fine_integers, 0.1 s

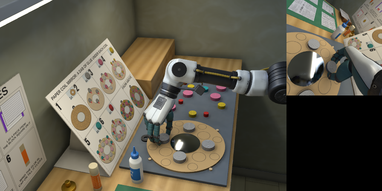R 510 -300 31, 0 0 -100, 63 78 0, 38, tips 15 16 125, 24 71 126, 6 67 126, -10 40 66, -21 39 60. Base. Camera 465 486 684, 10 -84 -53, -99 -8 -7
50987,-29997,3102,-10471,-29613,-76,3775,1504,1595,12464,2368,7080,12610,636,6659,12551,-1006,4031,6583,-2149,3923,5986,0,0,0

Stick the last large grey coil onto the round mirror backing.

50813,-30104,2836,-10478,-29567,34,3282,1517,1810,12461,2390,6458,12524,639,6534,12510,-1007,4035,6595,-2134,3922,5992,2,8,0
